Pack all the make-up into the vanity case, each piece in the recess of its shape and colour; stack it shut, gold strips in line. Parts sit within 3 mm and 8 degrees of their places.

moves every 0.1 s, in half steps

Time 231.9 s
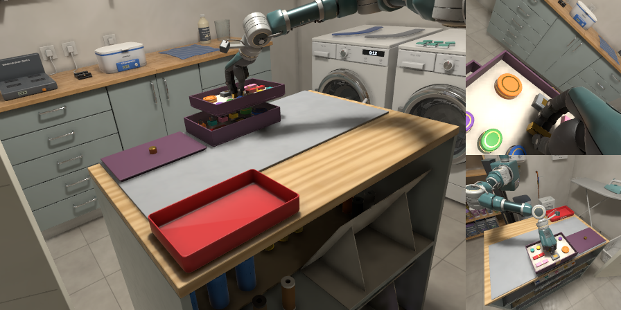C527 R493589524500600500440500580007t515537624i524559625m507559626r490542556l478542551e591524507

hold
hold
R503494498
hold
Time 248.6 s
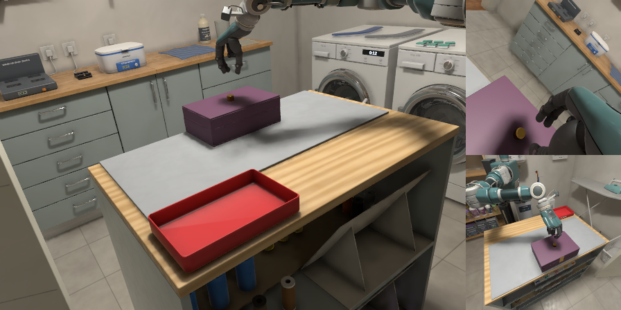C527 R490567513500600502424499564031t515524624i523569626m506570625r490540566l479539560e594523507

R536498467
R524516478
R511518488
hold
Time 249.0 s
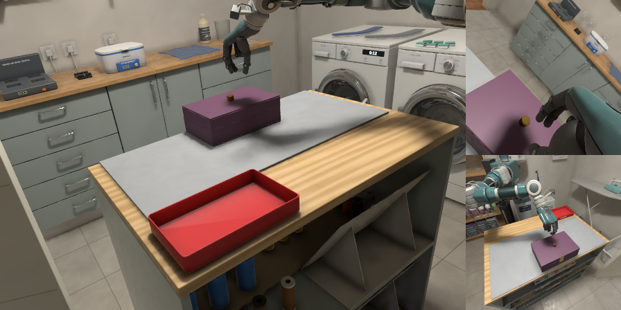C527 R496566508500600502424499565031t515524625i523569626m506570625r490540566l479539560e597523508

R502504496
hold
hold
hold
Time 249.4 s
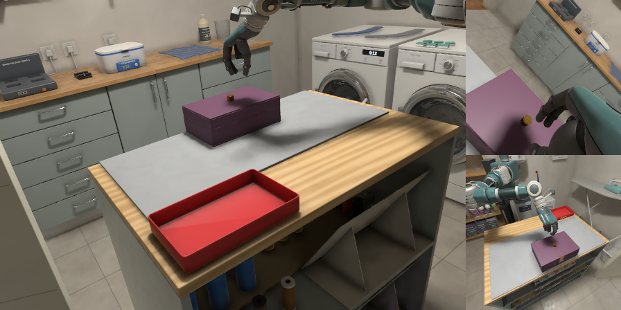C527 R496567507500600502424499564031t515524625i523569626m506570625r490540566l479539560e597523508

hold
R502498499
hold
hold
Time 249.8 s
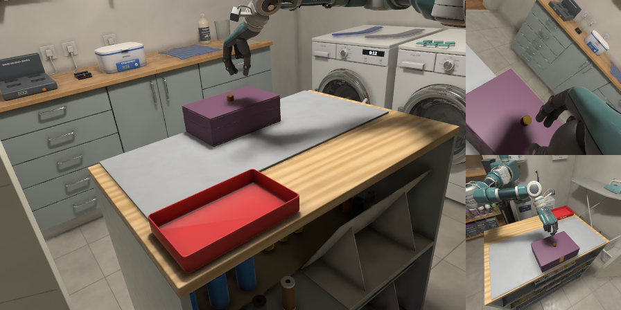C527 R496567507500600501424499564031t515524625i523569626m506570625r490540566l479539560e597523508

done
